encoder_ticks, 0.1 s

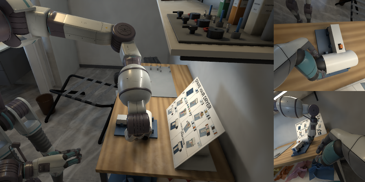R joints -4 43 -38 123 22 -9 60, 384 4 67, 8 86 -50, 97 5 25, 6, tips 22 45 153, 30 71 155, 6 71 154. L joints 88 30 -113 87 78 -88 -79, 629 241 57, 34 69 -64, 73 24 65, 33, tips 22 -20 153, 22 -93 155, 9 -56 78. Torso joints 560. Base. Camera 817 -338 728, -31 77 -56, 92 38 2
2005,2536,1620,3444,2297,1951,2736,6,22,45,153,30,71,155,6,71,154,3055,2387,761,3036,2939,1051,1152,33,22,-20,153,22,-93,155,9,-56,78,560,0,0,2048

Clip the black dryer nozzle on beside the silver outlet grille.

2005,2536,1620,3444,2297,1951,2735,6,22,45,153,30,71,155,6,71,155,3055,2387,761,3036,2939,1051,1153,35,22,-19,153,22,-94,155,9,-56,79,560,0,0,2048
